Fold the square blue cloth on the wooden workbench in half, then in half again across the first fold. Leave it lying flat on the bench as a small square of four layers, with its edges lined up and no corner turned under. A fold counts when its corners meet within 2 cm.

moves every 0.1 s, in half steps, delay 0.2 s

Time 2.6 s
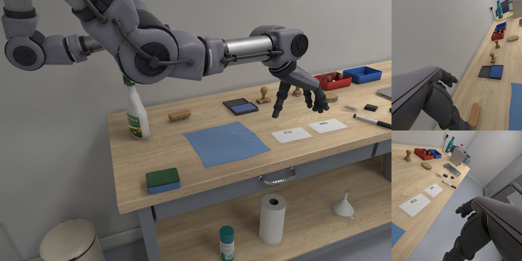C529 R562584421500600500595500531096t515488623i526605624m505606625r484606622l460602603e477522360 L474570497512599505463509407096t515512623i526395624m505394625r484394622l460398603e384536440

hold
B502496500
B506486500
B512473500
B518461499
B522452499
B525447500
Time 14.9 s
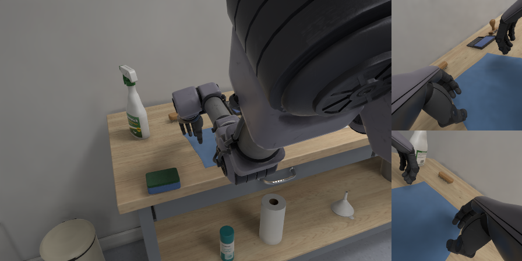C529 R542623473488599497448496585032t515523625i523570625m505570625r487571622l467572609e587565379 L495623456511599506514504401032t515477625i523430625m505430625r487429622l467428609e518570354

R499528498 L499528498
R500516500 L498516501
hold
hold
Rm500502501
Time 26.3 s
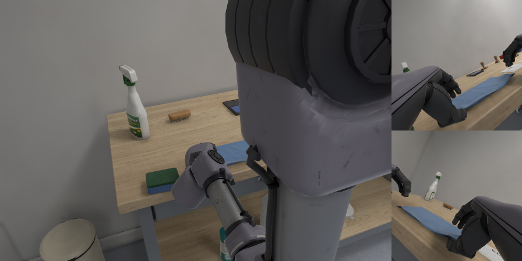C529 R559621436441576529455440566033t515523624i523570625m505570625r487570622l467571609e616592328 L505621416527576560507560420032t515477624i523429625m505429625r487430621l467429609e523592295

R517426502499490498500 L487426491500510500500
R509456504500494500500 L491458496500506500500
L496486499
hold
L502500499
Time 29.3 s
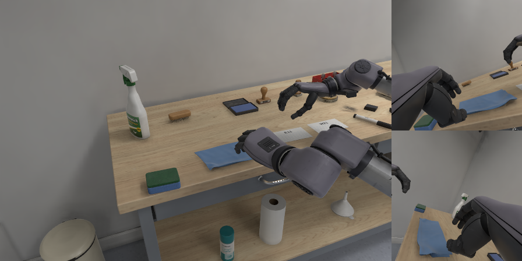C529 R570603459438576480421440514032t515523624i523571625m505570626r487570622l467572609e681592416 L537603400487576564551560439032t515477624i523429625m505429625r487430621l467428609e625592317

B502424569
B502424569
B503424570
B503426568
B502427567
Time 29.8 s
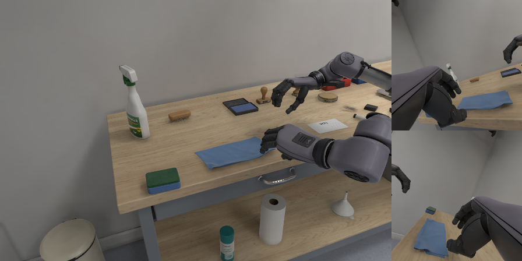C529 R568603467445576466420440496032t515523624i523571625m505570626r487570622l467572609e685592447 L549603402472576559564560453032t515477624i523429625m505429625r487430621l467428609e651592339

B502430565
B502431563
B502433561
B501436559
B501439556
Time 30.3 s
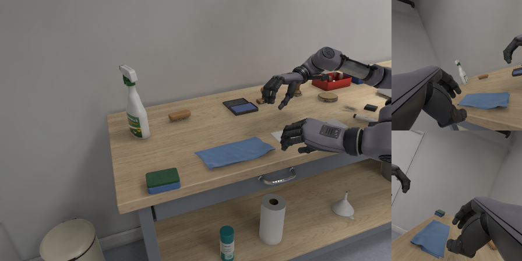C529 R564603474454576454424440476032t515523624i523571625m505570626r487570622l467572609e682592485 L561603407459576550574560470032t515477624i523429625m505429625r487430621l467428609e676592371

B501441554
B501444551
B501448548
B500452544
B500455541
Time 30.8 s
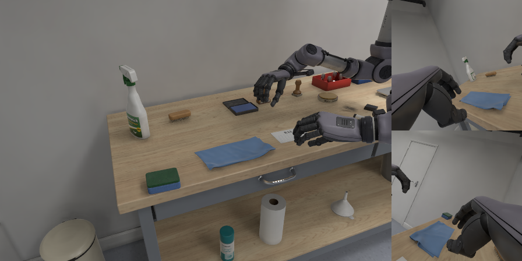C529 R559603480465576446430440461032t515523624i523571625m505570626r487570622l467572609e673592515 L570603414449576541578560485032t515477624i523429625m505429625r487430621l467428609e690592402

B500461536
B500465533
B500469528
B500474524
B500478520
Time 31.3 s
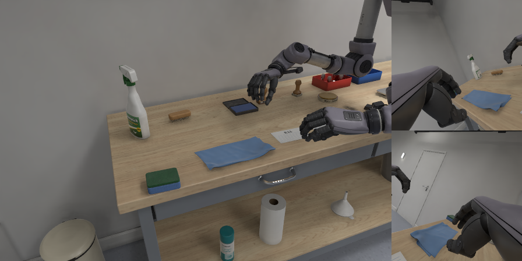C529 R555603483473576441436440452032t515523624i523571625m505570626r487570622l467572609e662592534 L575603419444576533580560496032t515477624i523429625m505429625r487430621l467428609e696592425

B500483516
B500488511
B499493506
hold
hold
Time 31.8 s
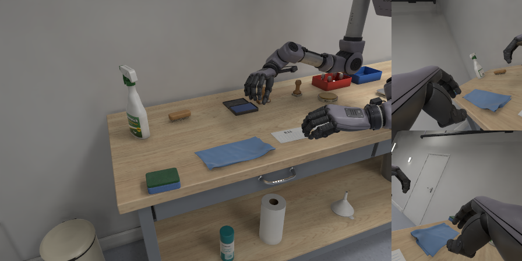C529 R553603484476576439439440448032t515523624i523571625m505570626r487570622l467572609e656592543 L577603422442576530580560501032t515477624i523429625m505429625r487430621l467428609e697592436

hold
hold
hold
R481500484503496495500 L473502507500504494500
R460502467506492492500 L442502515499508490500
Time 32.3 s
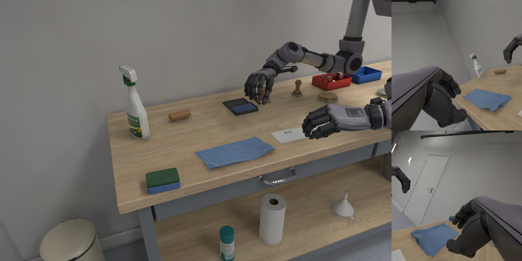C529 R553603484476576439439440448032t515523624i523571625m505570626r487570622l467572609e656592543 L577603422442576530580560501032t515477624i523429625m505429625r487430621l467428609e698592437

R439502456510490489500 L416504520500508485500
R438510454513490486500 L413510523501508481500
R440516452512492484500 L415518524501508481500
R439522450512494484500 L413522523501506479500
R440526452515496486500 L413526523498504478500
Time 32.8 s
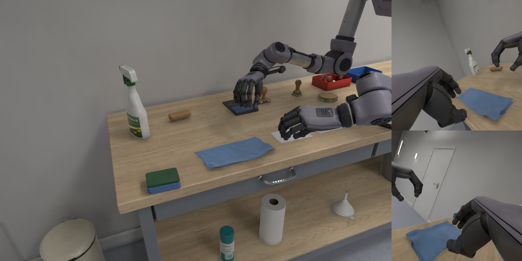C529 R542605475489582444438450439032t515523624i523571625m505570626r487570622l467572609e641590535 L560605427454582534587550496032t515477624i523429625m505429625r487430621l467428609e678591441

R442530453519498487500 L415530524496502478500
R447538456524502488500 L423538522492498477500
R454544456526506489500 L431544520488494476500
R464540466523506494500 L445542518486492479500
R473530476518506497500 L460532512490494484500
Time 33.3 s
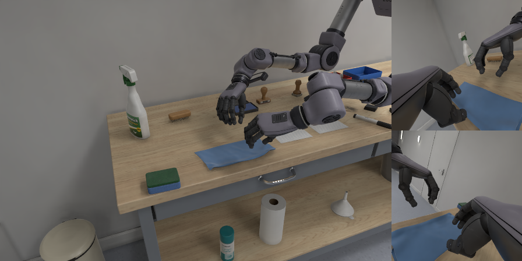C529 R527614463502591458434470432032t515523624i523571625m505570626r487570622l467572609e620580522 L539614433473591532595531493032t515477624i523429625m505429625r487430621l467428609e651582444

R487520489512504499500 L481518507494496491500
hold
L502502499
hold
R500500500502502499500 L498500501498498499500
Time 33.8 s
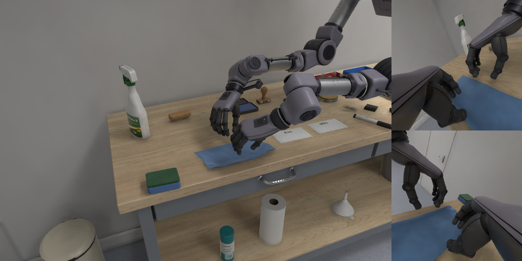C529 R522620459503595469431479431032t515523624i523571625m505570626r487570622l467572609e613572515 L532620435481595526598521495032t515477624i523429625m505429625r487430621l467428609e640575446

R498500494510504497500 L492500502494496491500
R495504487517506495500 L488502503490494484500
R491510480525508493500 L483512505486492479500
R490522478530510494500 L481522505483490475500
R494534483524508496500 L485534506484492479500
